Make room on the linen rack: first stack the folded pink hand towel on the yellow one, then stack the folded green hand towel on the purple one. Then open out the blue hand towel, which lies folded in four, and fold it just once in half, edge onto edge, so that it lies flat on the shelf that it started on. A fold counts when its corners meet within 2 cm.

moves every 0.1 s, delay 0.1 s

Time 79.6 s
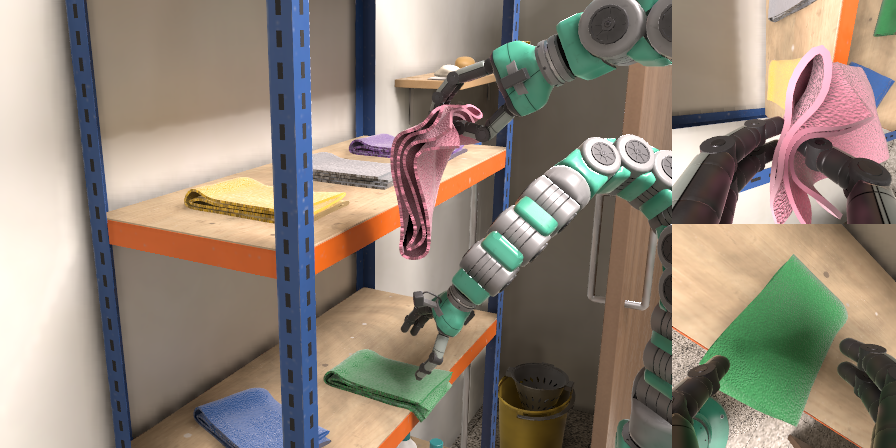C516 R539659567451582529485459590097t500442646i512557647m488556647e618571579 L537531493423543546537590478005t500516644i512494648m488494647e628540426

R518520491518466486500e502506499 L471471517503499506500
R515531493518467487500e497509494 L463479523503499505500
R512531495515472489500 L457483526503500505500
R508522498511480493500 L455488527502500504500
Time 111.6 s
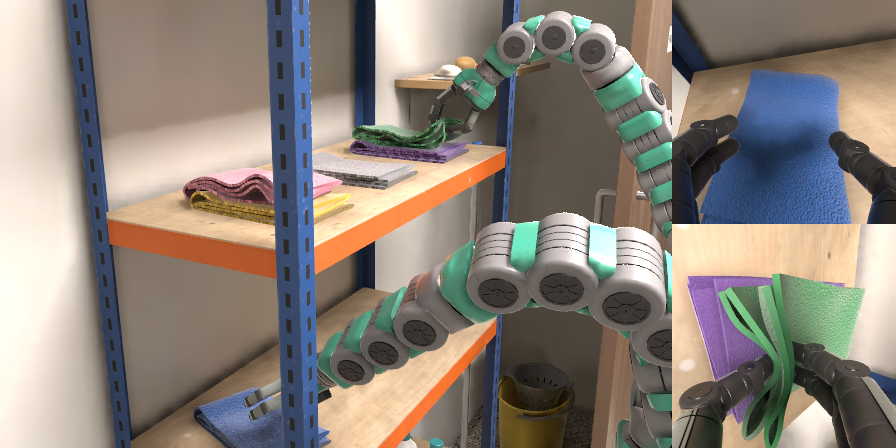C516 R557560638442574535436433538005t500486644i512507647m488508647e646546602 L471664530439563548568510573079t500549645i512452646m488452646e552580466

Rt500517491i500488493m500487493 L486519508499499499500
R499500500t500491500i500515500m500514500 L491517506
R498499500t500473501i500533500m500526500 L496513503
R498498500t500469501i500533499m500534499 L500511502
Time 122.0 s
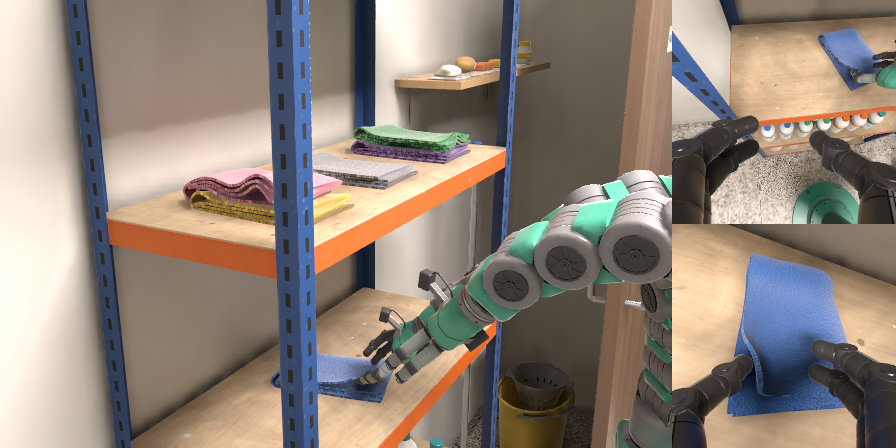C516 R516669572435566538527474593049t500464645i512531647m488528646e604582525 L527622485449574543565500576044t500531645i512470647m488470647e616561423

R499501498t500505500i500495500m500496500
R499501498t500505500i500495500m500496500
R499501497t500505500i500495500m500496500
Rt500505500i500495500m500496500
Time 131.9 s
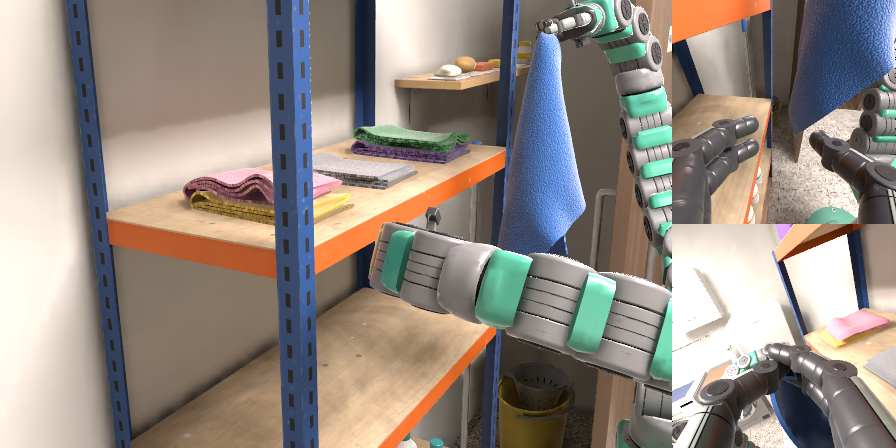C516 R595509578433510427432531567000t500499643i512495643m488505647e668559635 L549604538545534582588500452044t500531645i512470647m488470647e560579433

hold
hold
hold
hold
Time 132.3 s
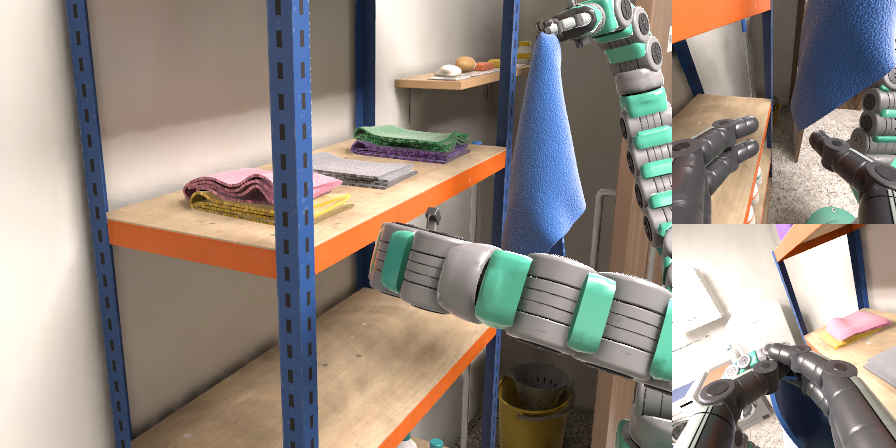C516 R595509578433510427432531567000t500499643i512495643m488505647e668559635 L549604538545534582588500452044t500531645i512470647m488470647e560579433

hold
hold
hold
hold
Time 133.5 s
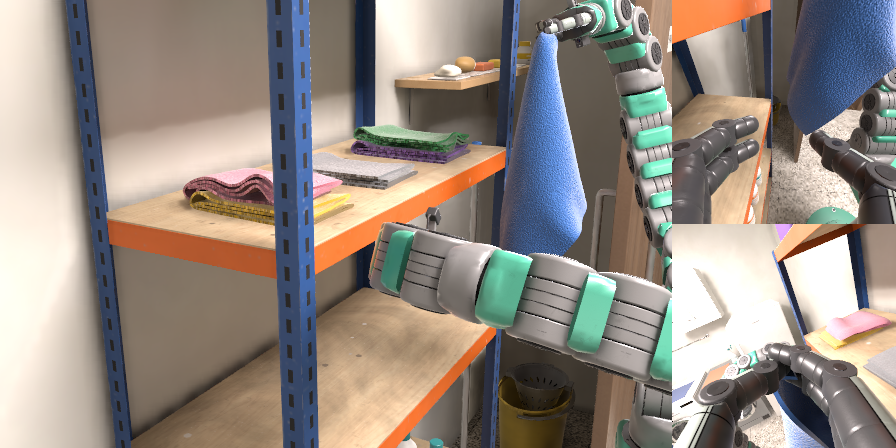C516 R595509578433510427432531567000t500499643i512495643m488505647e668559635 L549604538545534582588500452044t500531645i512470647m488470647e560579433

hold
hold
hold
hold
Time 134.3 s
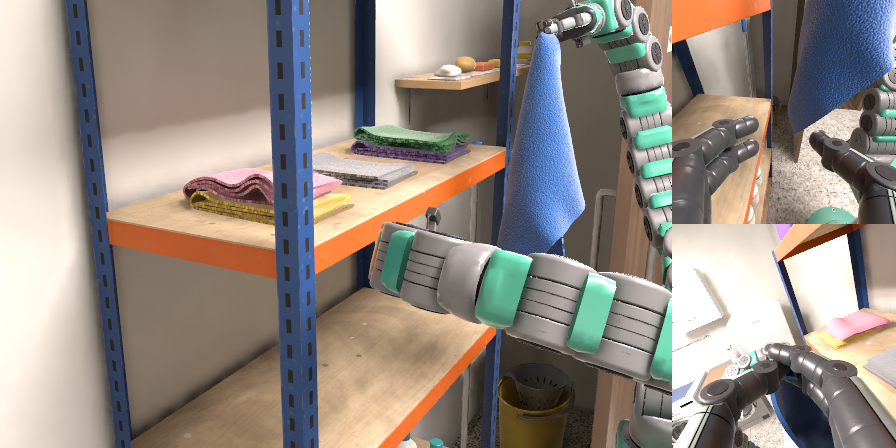C516 R595509578433510427432531567000t500499643i512495643m488505647e668559635 L549604538545534582588500452044t500531645i512470647m488470647e560579433

hold
hold
hold
hold
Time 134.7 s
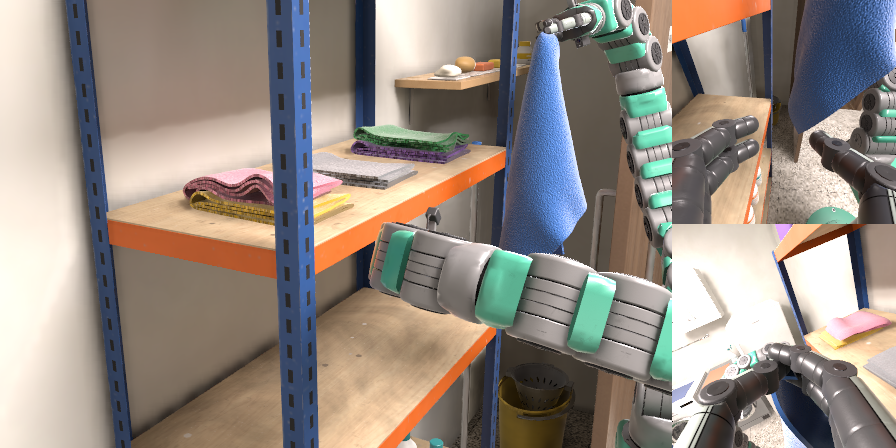C516 R595509578433510427432531567000t500499643i512495643m488505647e668559635 L549604538545534582588500452044t500531645i512470647m488470647e560579433

hold
hold
hold
hold
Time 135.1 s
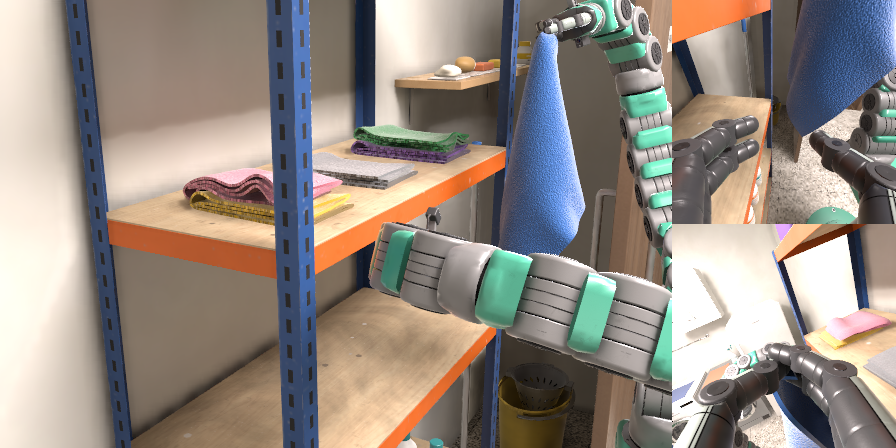C516 R595509578433510427432531567000t500499643i512495643m488505647e668559635 L549604538545534582588500452044t500531645i512470647m488470647e560579433

hold
hold
hold
hold
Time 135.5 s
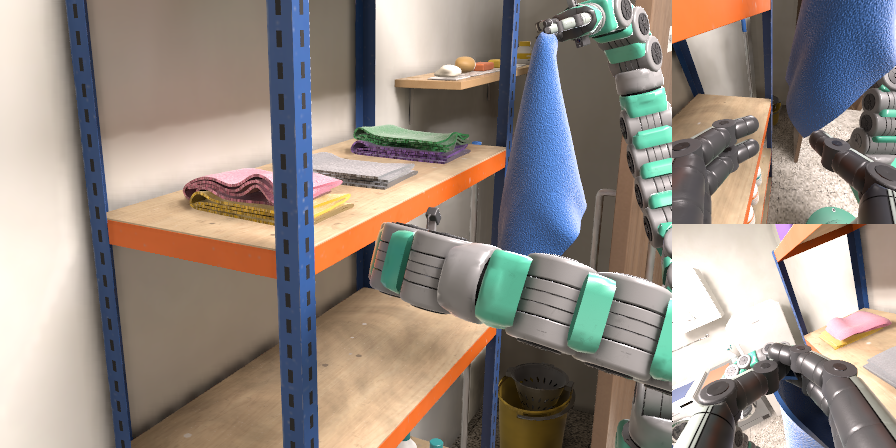C516 R595509578433510427432531567000t500499643i512495643m488505647e668559635 L549604538545534582588500452044t500531645i512470647m488470647e560579433

hold
hold
hold
hold
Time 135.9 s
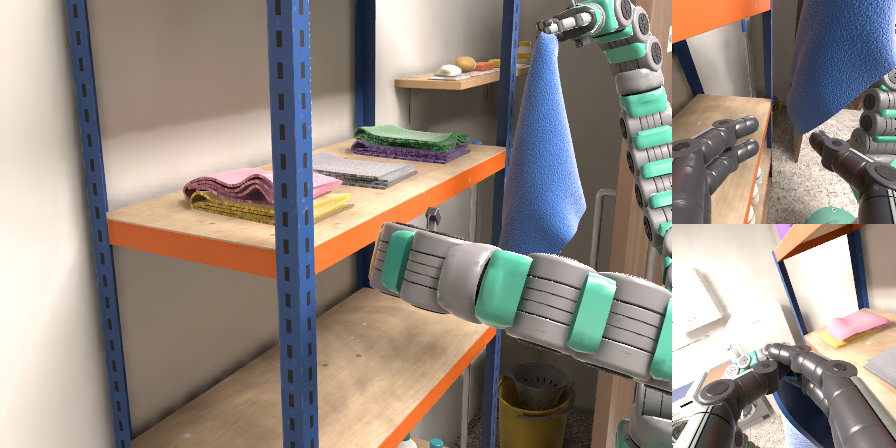C516 R595509578433510427432531567000t500499643i512495643m488505647e668559635 L549604538545534582588500452044t500531645i512470647m488470647e560579433

hold
hold
hold
hold
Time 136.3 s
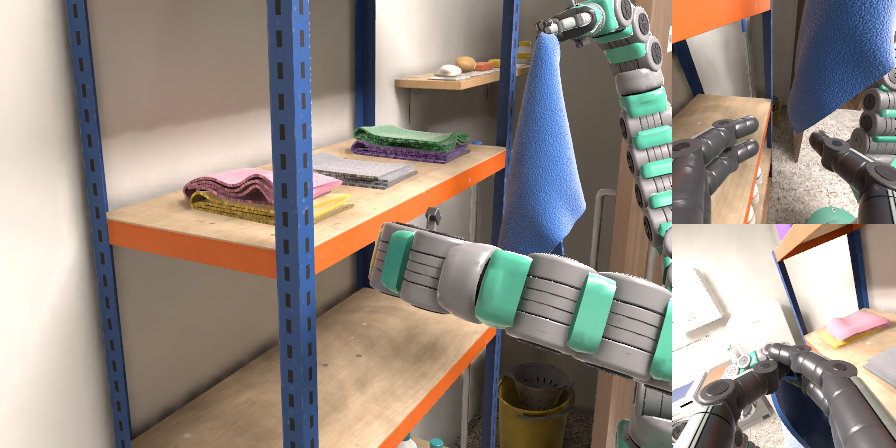C516 R595509578433510427432531567000t500499643i512495643m488505647e668559635 L549604538545534582588500452044t500531645i512470647m488470647e560579433

hold
hold
R500500500500501500500 L501500500
R499500499500503500500 L503500499e504496499
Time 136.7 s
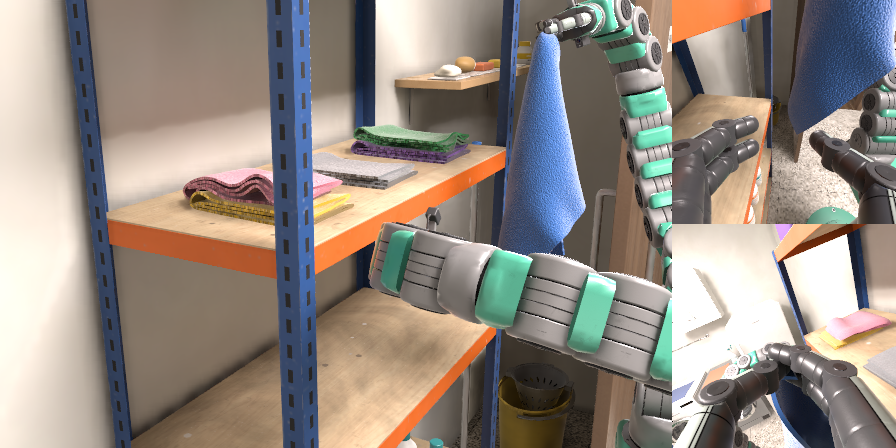C516 R595509578433510427432531567000t500499643i512495643m488505647e668559635 L549604538545534582588500452044t500531645i512470647m488470647e560579433

R499500499500505500500 L505500498e506495499
R498500499500507500500 L507500498501500500500e506496497
R497499499500510500500 L509500497
R497499499500512500500 L511500497
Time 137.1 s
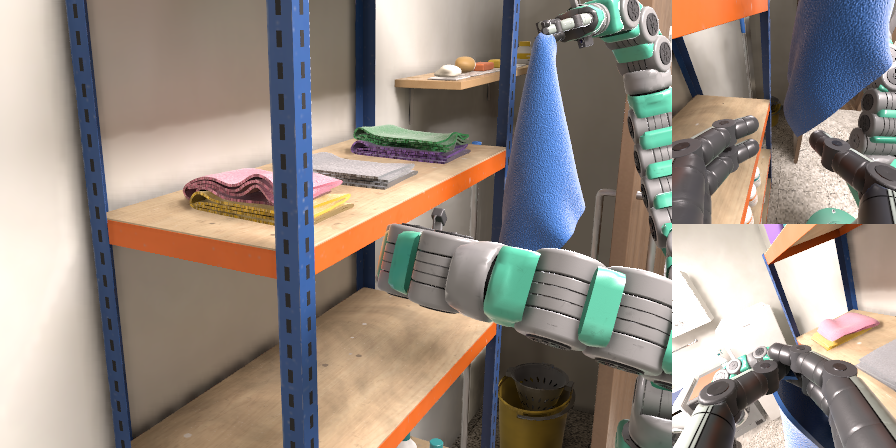C516 R594509577426511433439531573000t500499643i512495643m488505647e671559633 L552604537545533583588500452044t500531645i512470647m488470647e562577433

R497500498500513499500 L514500496501500499500
R496500497500516499500 L515501495
R495499497500519499500 L517501494
R494500497500520499500 L519500494501501499500e513498492
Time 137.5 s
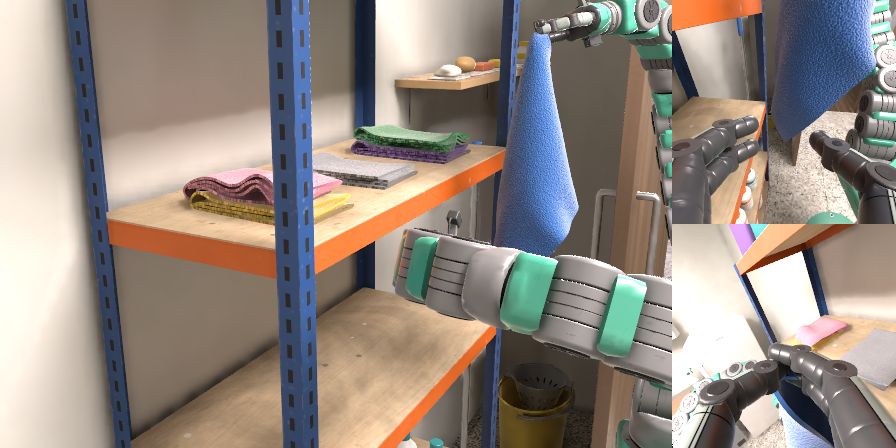C516 R592509577413512452457531585000t500499643i512495643m488505647e680556625 L558604536545532583588500453044t500531645i512470647m488470647e566578429

R493500496500522499500 L519500494e515496493
R494499496500524499500 L518500494501500499500e515498492
R493500495500525499500 L519500494
R492501494500525499500 L519500494501500500500
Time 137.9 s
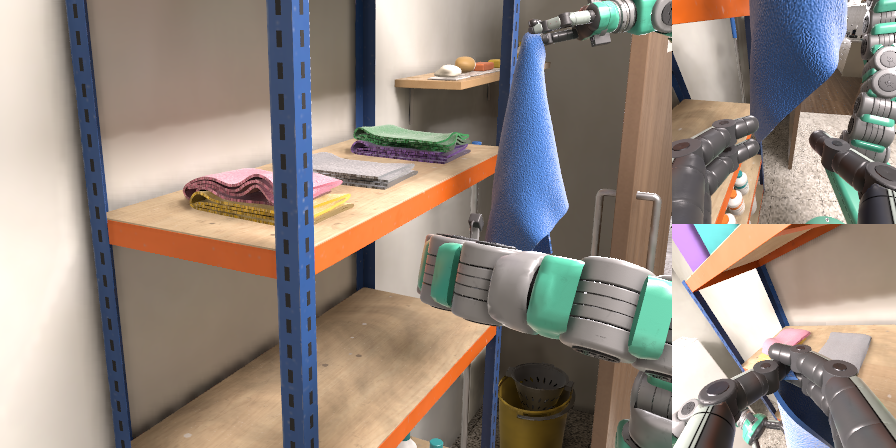C516 R588509576402514484489532594000t500499643i512495643m488505647e691549607 L567604533545530584588500452044t500531645i512470647m488470647e572577425

R492500495500524499500 L517500494501500500500e514499493
R493499496500522499500 L516501494501501499500e514495496
R493499496500519499500 L514501495501501499500e512497497
R494499497500517500500 L512500496
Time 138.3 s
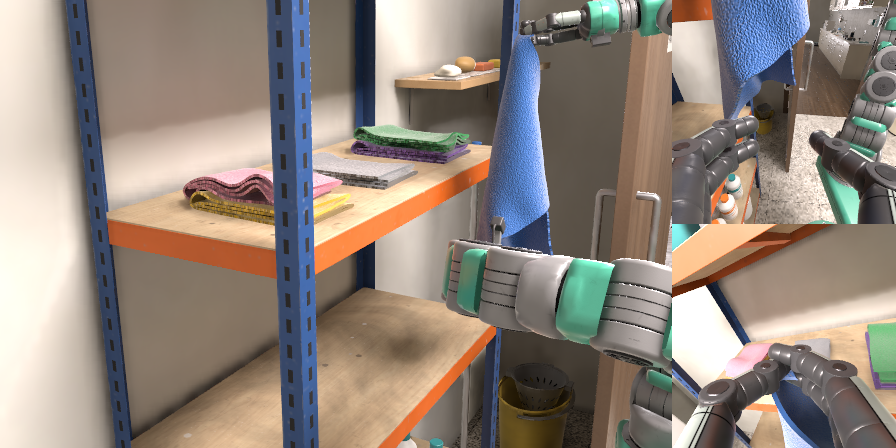C516 R585509575403516519523531592000t500499643i512495643m488505647e695543581 L574605531546529584588500452044t500531645i512470647m488470647e579577422

R495500498501514500500 L509500497
R495501497501512499500 L508500497501500500500
R496500498500510499500 L506500498
R497500498500508500500 L504500499
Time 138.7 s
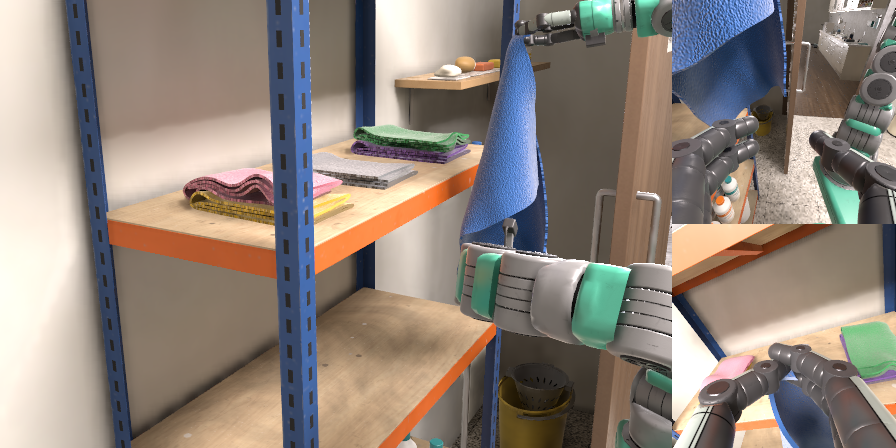C516 R583509574409517538542530586000t500499643i512495643m488505647e691540564 L578605530546528585588501452044t500531645i512470647m488470647e582578420

R497500499500506500500
R498500499500504500500 L501500500
hold
R499501500
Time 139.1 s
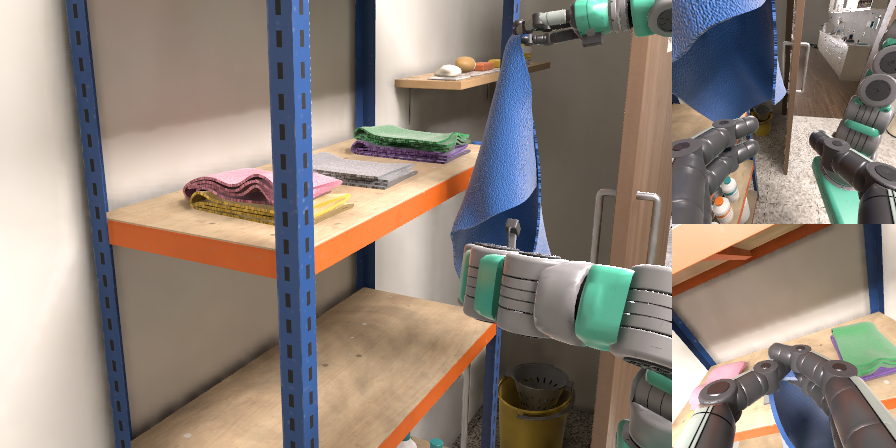C516 R582509574412517545548531582000t500499643i512495643m488505647e689539558 L579605529546528585588501452044t500531645i512470647m488470647e583578419

hold
hold
hold
hold
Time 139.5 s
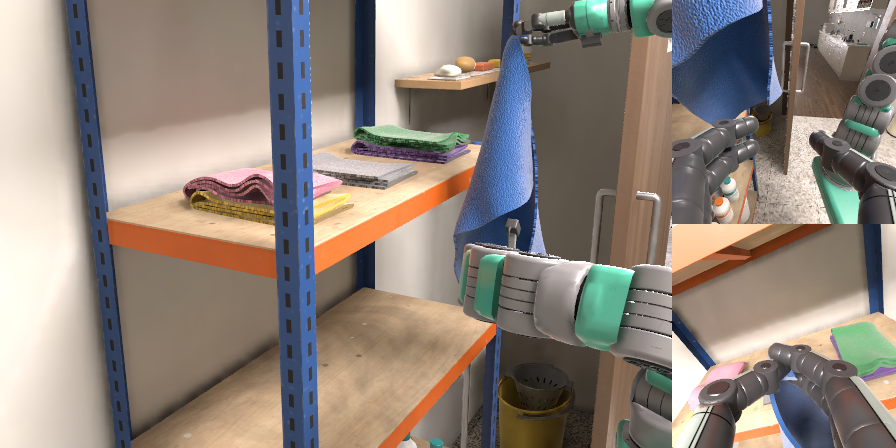C516 R582509574412517545548531582000t500499643i512495643m488505647e688539557 L579605529546528585588501452044t500531645i512470647m488470647e583578419

hold
hold
hold
hold
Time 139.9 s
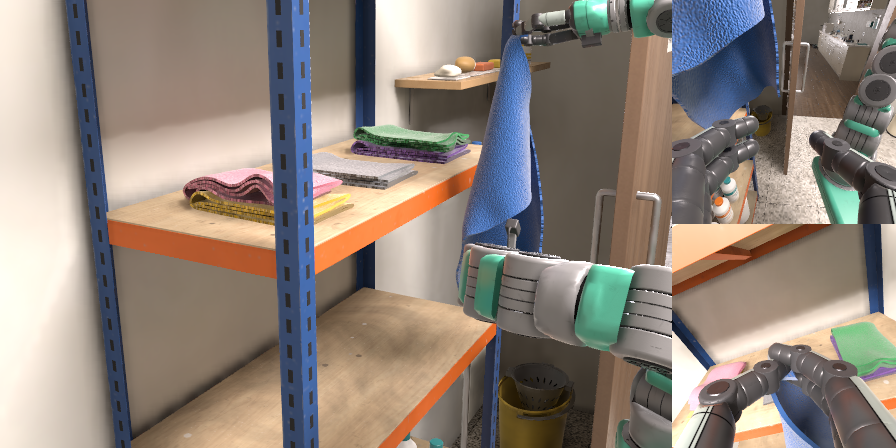C516 R582509574412517545548531582000t500499643i512495643m488505647e688539557 L579605529546528585588501452044t500531645i512470647m488470647e583578419

hold
hold
hold
hold
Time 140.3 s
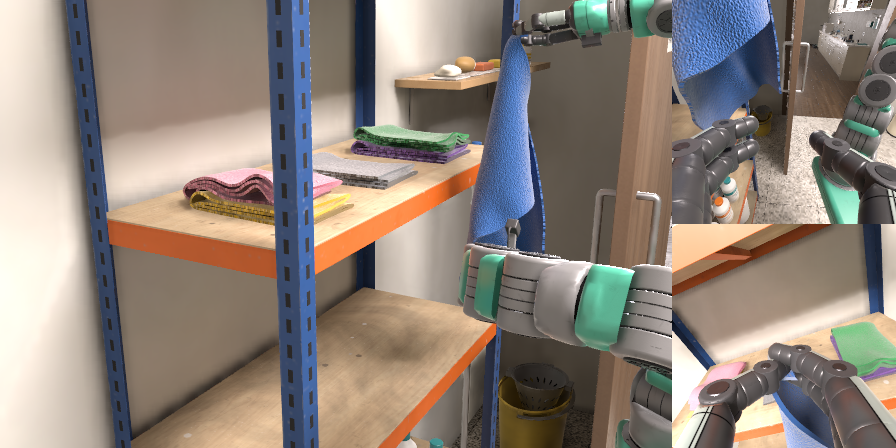C516 R582509574412517545548531582000t500499643i512495643m488505647e688539557 L579605529546528585588501452044t500531645i512470647m488470647e583578419

hold
hold
hold
hold
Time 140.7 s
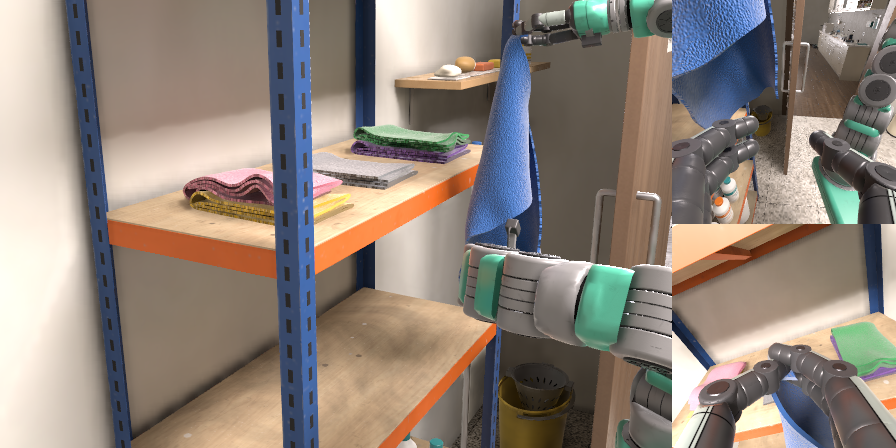C516 R582509574412517545548531582000t500499643i512495643m488505647e688539557 L579605529546528585588500452044t500531645i512470647m488470647e583578419

hold
hold
hold
hold
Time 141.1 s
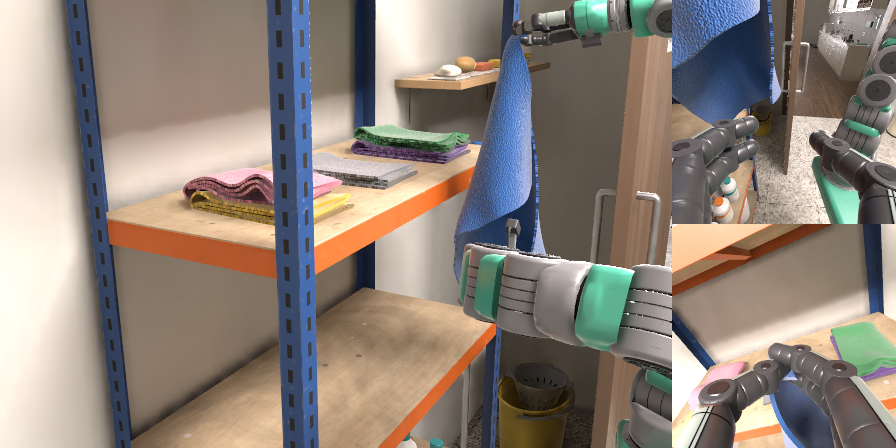C516 R582509574412517545548531582000t500499643i512495643m488505647e688539557 L579605529546528585588500452044t500531645i512470647m488470647e583578419

hold
hold
hold
hold
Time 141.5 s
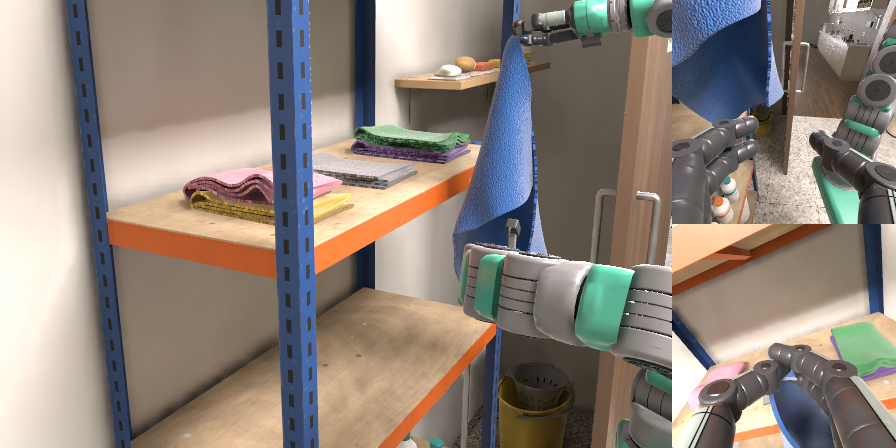C516 R582509574412517545548531582000t500499643i512495643m488505647e688539557 L579605529546528585588501452044t500531645i512470647m488470647e583578419

hold
hold
hold
hold
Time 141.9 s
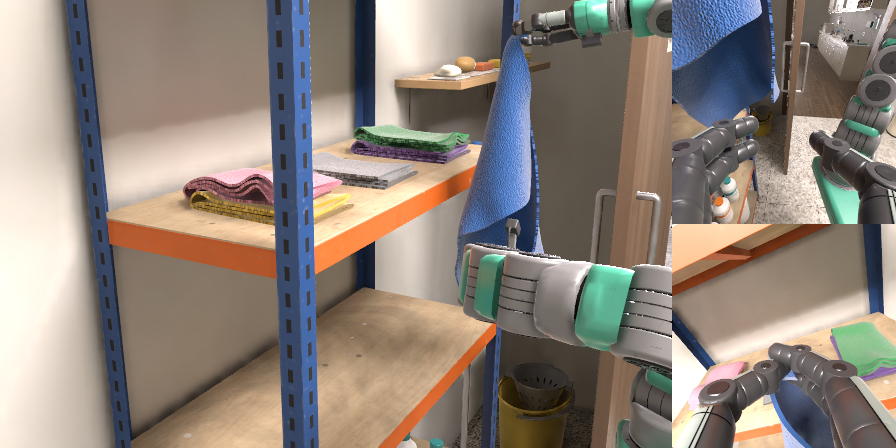C516 R582509574412517545548531582000t500499643i512495643m488505647e688539557 L579605529546528585588501452044t500531645i512470647m488470647e583578419

hold
hold
hold
hold
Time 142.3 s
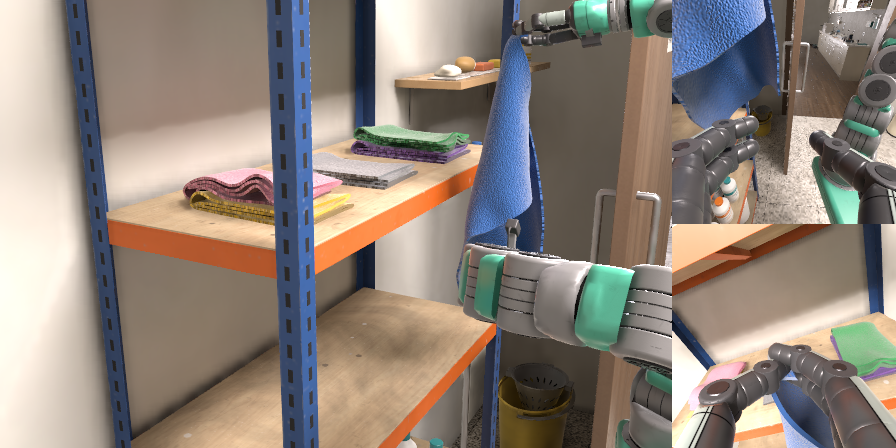C516 R582509574412517545548531582000t500499643i512495643m488505647e688539557 L579605529546528585588501452044t500531645i512470647m488470647e583578419

hold
hold
hold
hold
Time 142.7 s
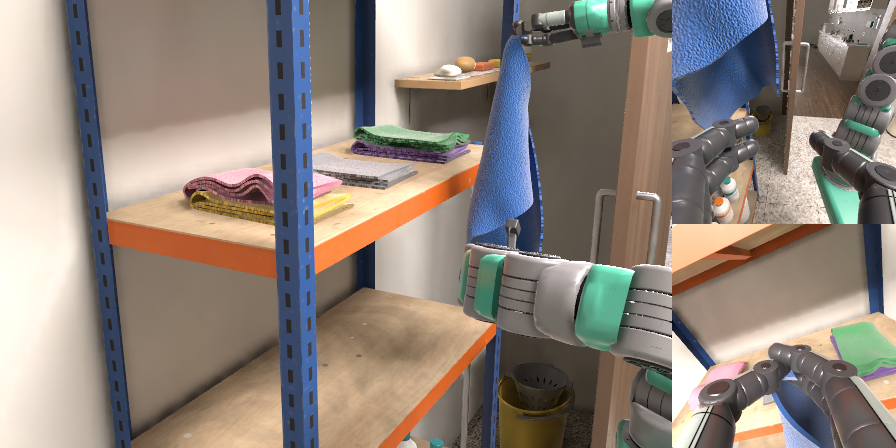C516 R582509574412517545548531582000t500499643i512495643m488505647e688539557 L579605529546528585588501452044t500531645i512470647m488470647e583578419

hold
hold
hold
hold
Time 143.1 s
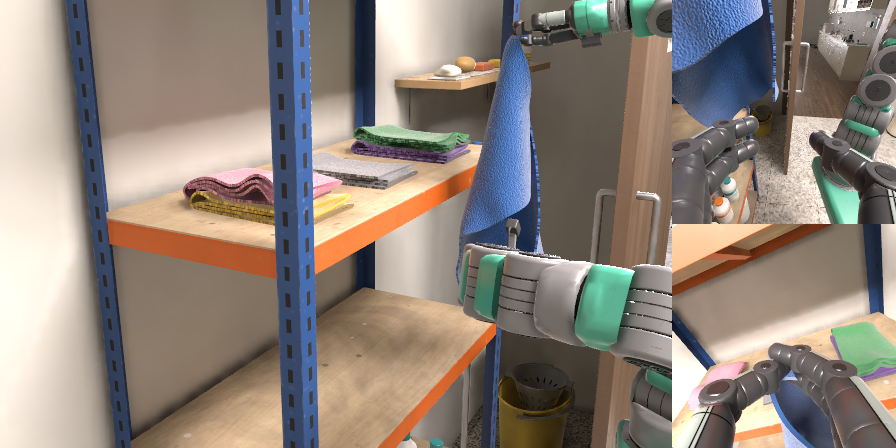C516 R582509574412517545548531582000t500499643i512495643m488505647e688539557 L579605529546528585588501452044t500531645i512470647m488470647e583578419

hold
hold
hold
hold
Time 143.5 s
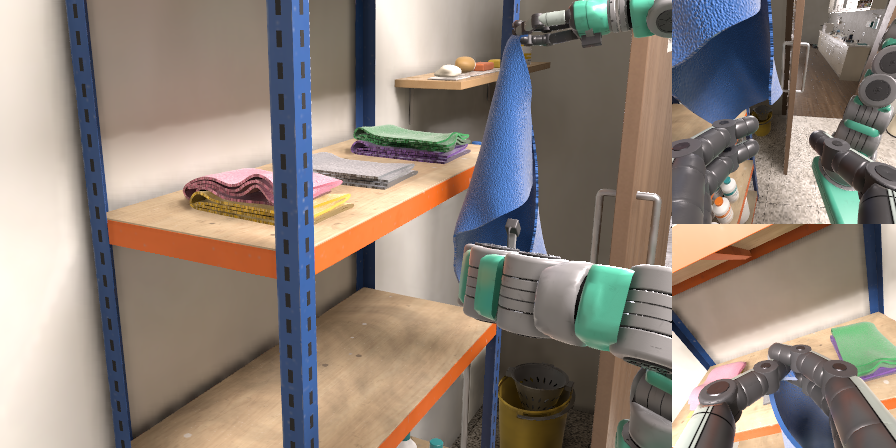C516 R582509574412517545548531582000t500499643i512495643m488505647e688539557 L579605529546528585588500452044t500531645i512470647m488470647e583578419

hold
hold
hold
hold
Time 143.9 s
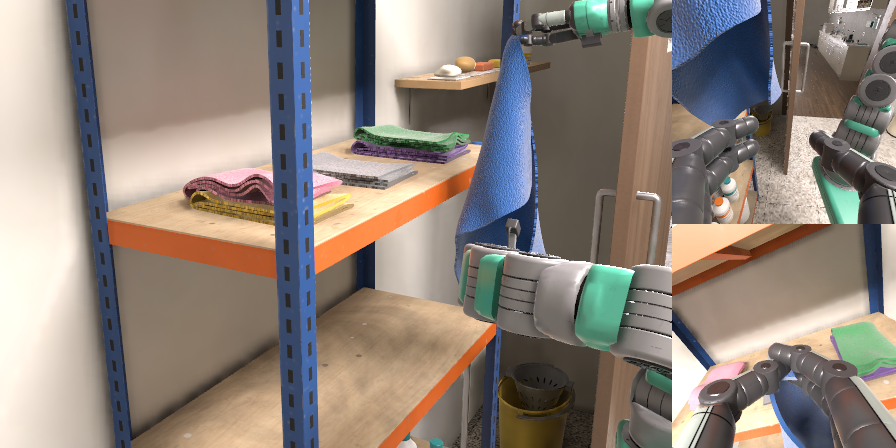C516 R582509574412517545548531582000t500499643i512495643m488505647e688539557 L579605529546528585588500452044t500531645i512470647m488470647e583578419

hold
hold
hold
hold
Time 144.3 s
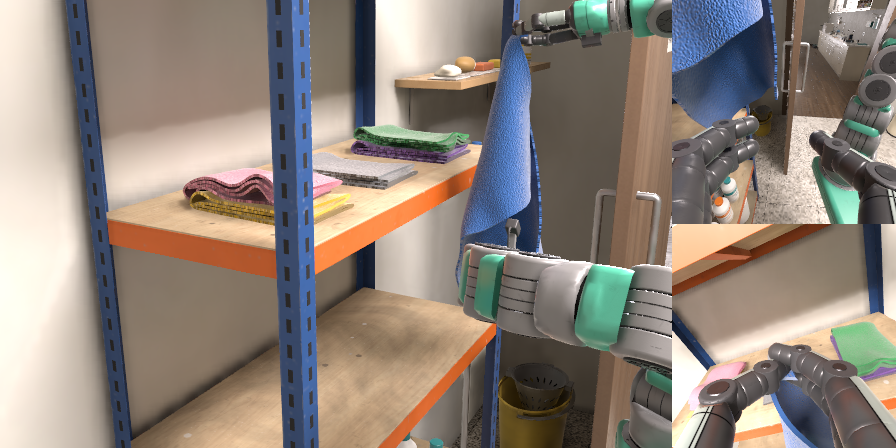C516 R582509574412517545548531582000t500499643i512495643m488505647e688539557 L579605529546528585588501452044t500531645i512470647m488470647e583578419

hold
hold
hold
hold
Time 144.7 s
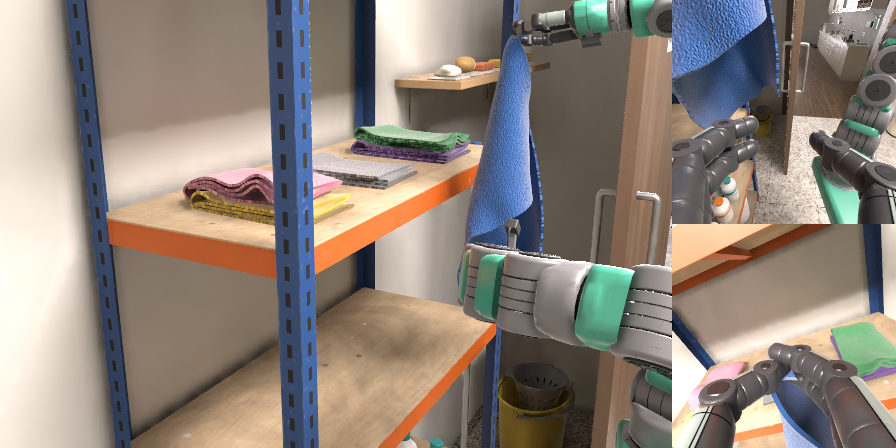C516 R582509574412517545548531582000t500499643i512495643m488505647e688539557 L579605529546528585588501452044t500531645i512470647m488470647e583578419

hold
hold
hold
hold
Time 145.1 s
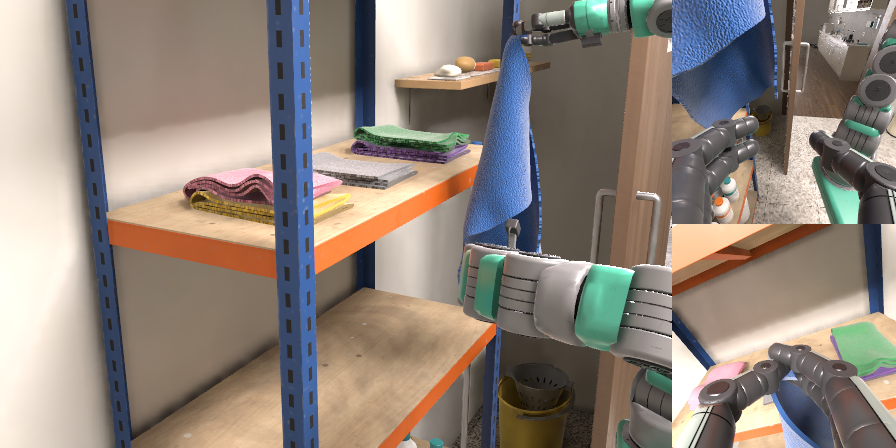C516 R582509574412517545548531582000t500499643i512495643m488505647e688539557 L579605529546528585588501452044t500531645i512470647m488470647e583578419

hold
hold
hold
hold
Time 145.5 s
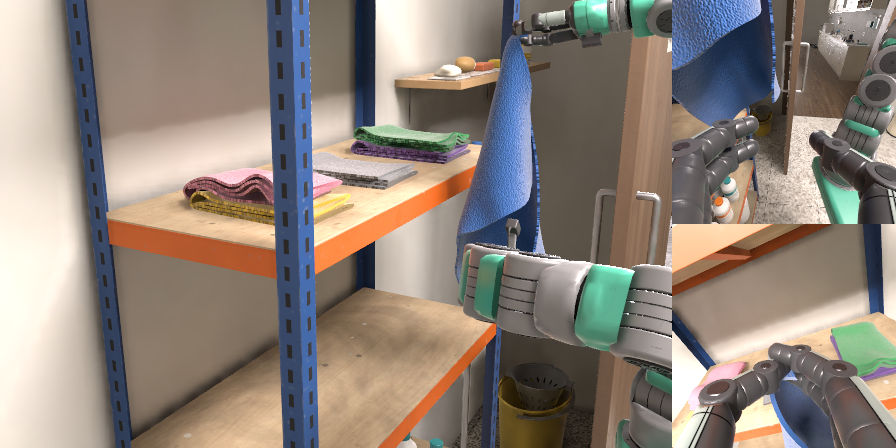C516 R582509574412517545548531582000t500499643i512495643m488505647e688539557 L579605529546528585588500452044t500531645i512470647m488470647e583578419

hold
hold
hold
hold
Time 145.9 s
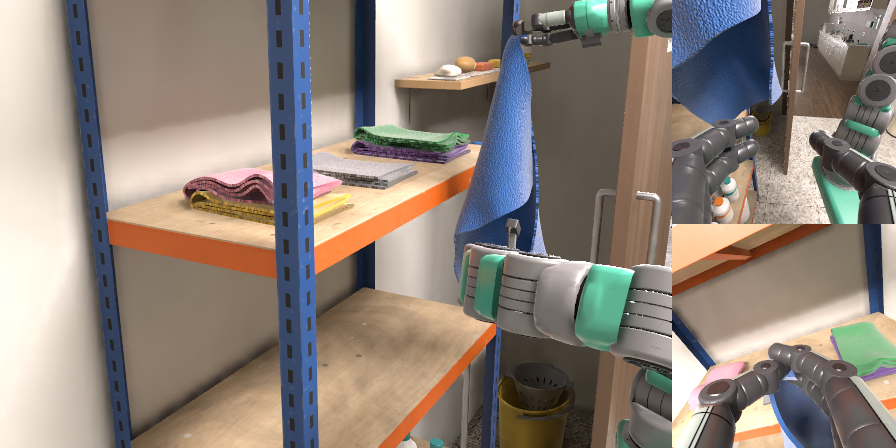C516 R582509574412517545548531582000t500499643i512495643m488505647e688539557 L579605529546528585588500452044t500531645i512470647m488470647e583578419

hold
hold
hold
hold
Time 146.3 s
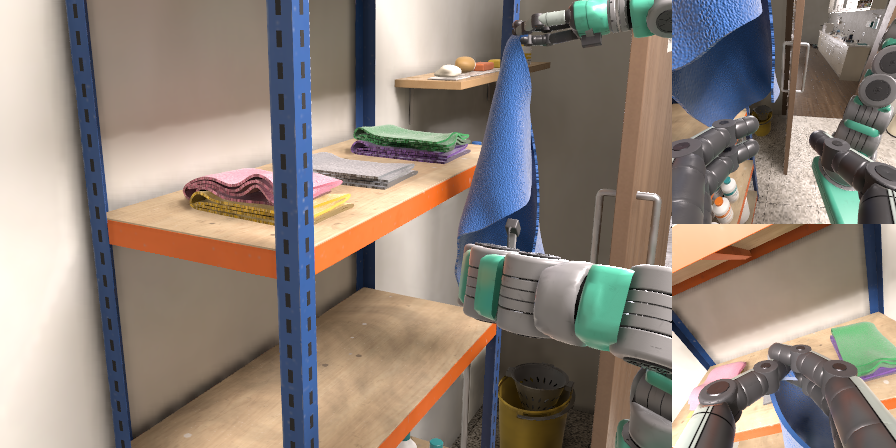C516 R582509574412517545548531582000t500499643i512495643m488505647e688539557 L579605529546528585588500452044t500531645i512470647m488470647e583578419

hold
hold
hold
hold
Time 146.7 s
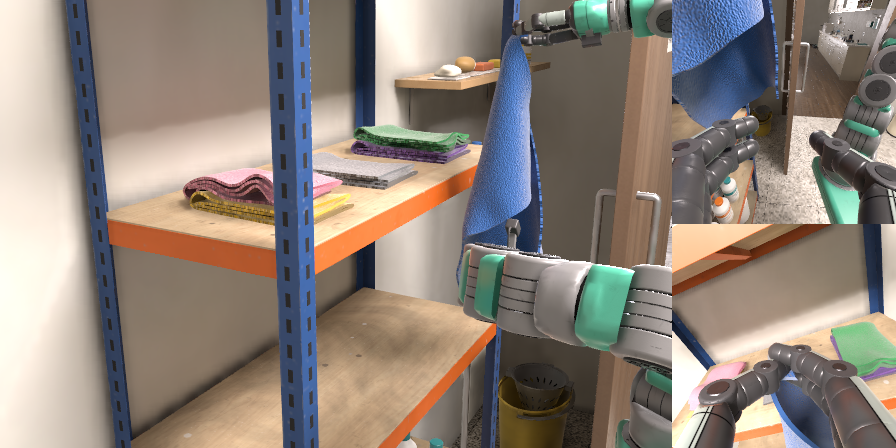C516 R582509574412517545548531582000t500499643i512495643m488505647e688539557 L579605529546528585588501452044t500531645i512470647m488470647e583578419

hold
hold
hold
hold
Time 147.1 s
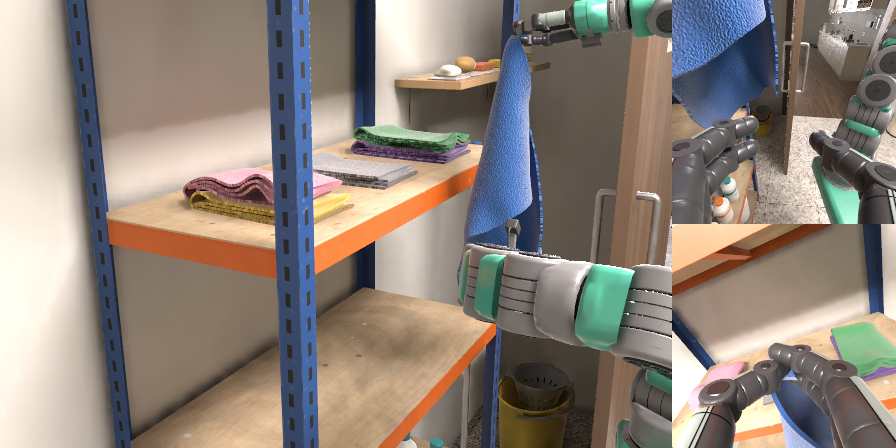C516 R582509574412517545548531582000t500499643i512495643m488505647e688539557 L579605529546528585588501452044t500531645i512470647m488470647e583578419

hold
hold
hold
hold
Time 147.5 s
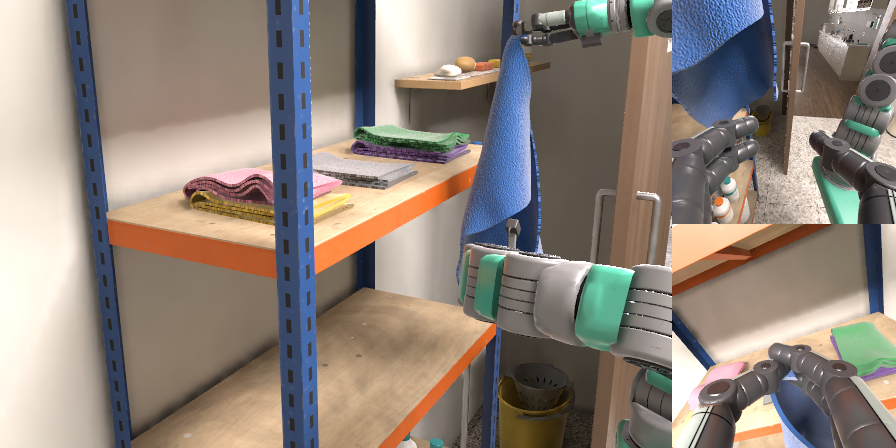C516 R582509574412517545548531582000t500499643i512495643m488505647e688539557 L579605529546528585588500452044t500531645i512470647m488470647e583578419

hold
hold
hold
hold
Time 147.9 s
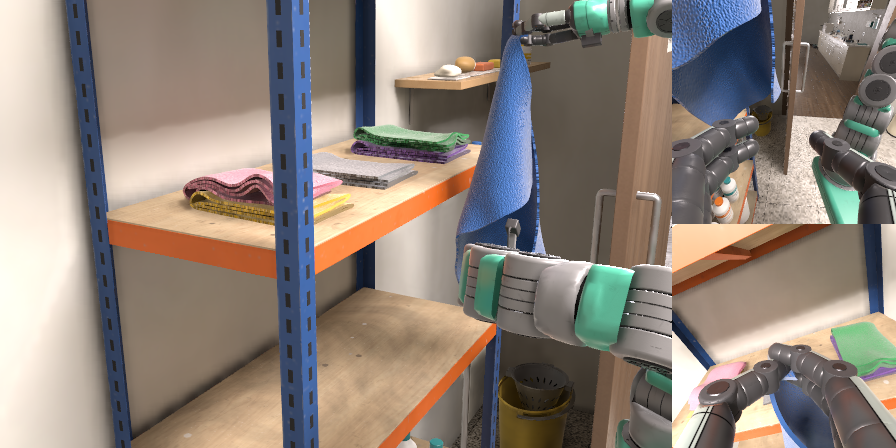C516 R582509574412517545548531582000t500499643i512495643m488505647e688539557 L579605529546528585588500452044t500531645i512470647m488470647e583578419

hold
hold
L501499507501502499500
L503499515501504498500
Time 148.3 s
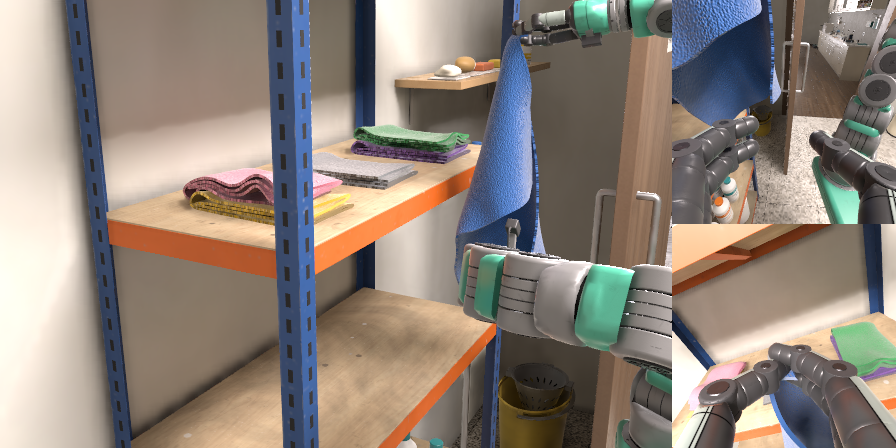C516 R582509574412517545548531582000t500499643i512495643m488505647e688539557 L579605530546527584588500452044t500531645i512470647m488470647e583578419

L504500525502506498500
L505500533504507498500
L506499538504508497500
L506499538504508497500t500497500i500503500m500503500
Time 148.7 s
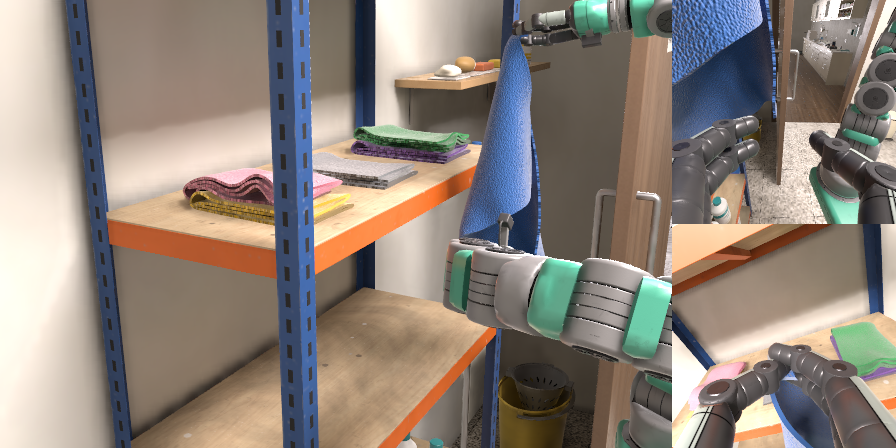C516 R582509574412517545548531582000t500499643i512495643m488505647e688539557 L581604542556522580582500443044t500531645i512470647m488470647e573579428

L507500534504506498500t500496499m500503499
L510502529503503499500t500486496i500511497m500511497
L513504524t500498500i500502500m500502500
L515504520t500490497i500508498m500509498
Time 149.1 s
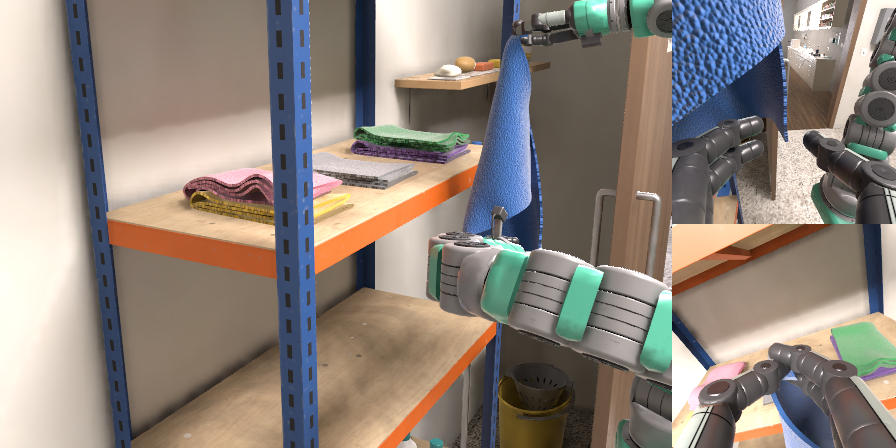C516 R582509574412517545548531582000t500499643i512495643m488505647e688539557 L585604556563518576577500436029t500523643i512476645m488477645e563581443

L515504518t500505502i500497501m500497501
L514504517i500497501m500497501
L511503513
L507502508
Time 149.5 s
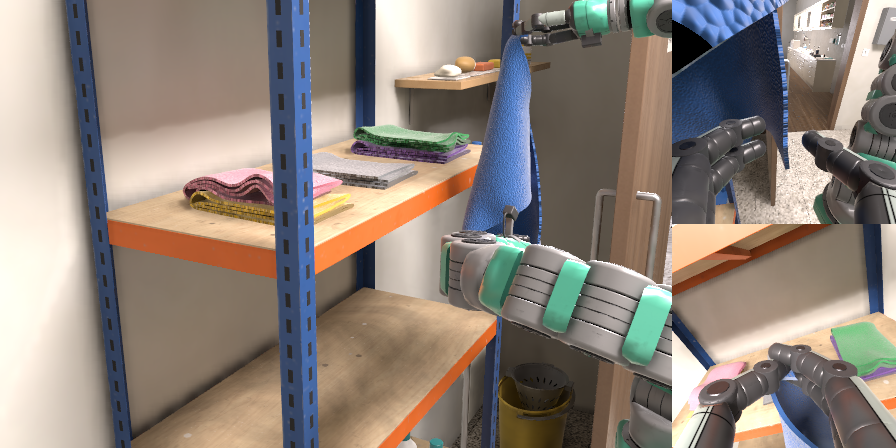C516 R582509574412517545548531582000t500499643i512495643m488505647e688539557 L592606564563518576577500436033t500526645i512475646m488476646e563582450

L503501504
hold
hold
Lt500495500i500505500m500504500
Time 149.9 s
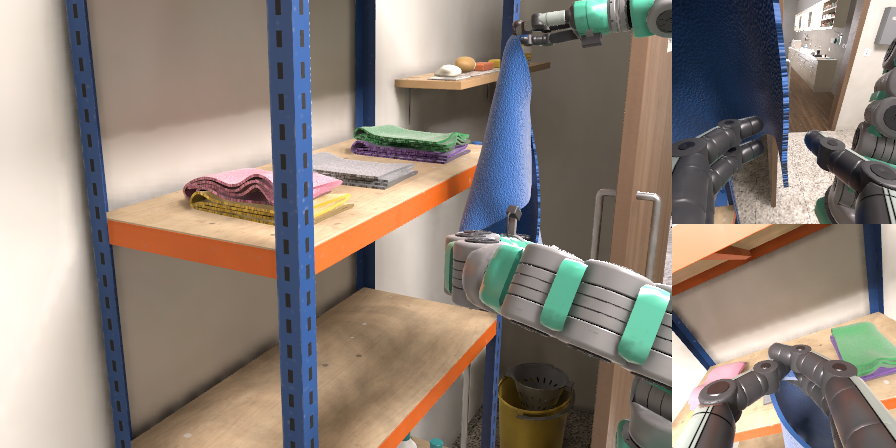C516 R582509574412517545548531582000t500499643i512495643m488505647e688539557 L593606565563518576577500436035t500527645i512474646m488475646e563582451

hold
Lt500495500m500505500
Lt500495500i500505500m500504500
Lt500495500m500504500
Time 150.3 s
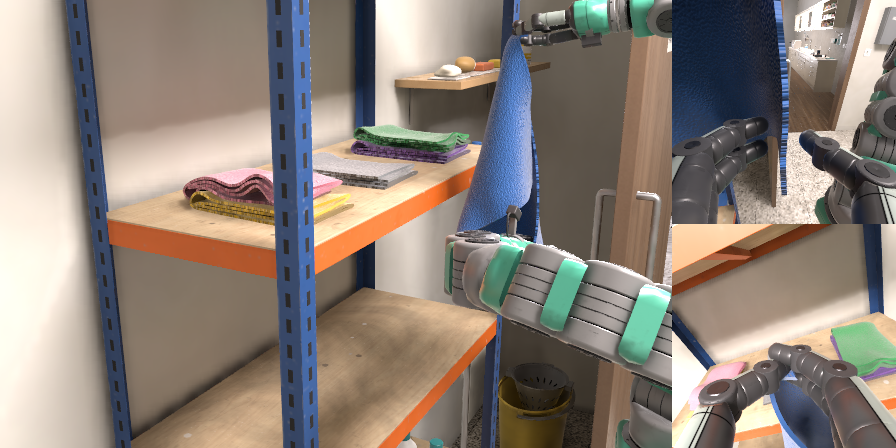C516 R582509574412517545548531582000t500499643i512495643m488505647e688539557 L593606565562518576577500437026t500522645i512479646m488479646e563582451

Lt500495500i500505500m500504500
Lt500495500i500505500m500504500
Lt500495500i500505500m500504500
Lt500495500i500505500m500504500
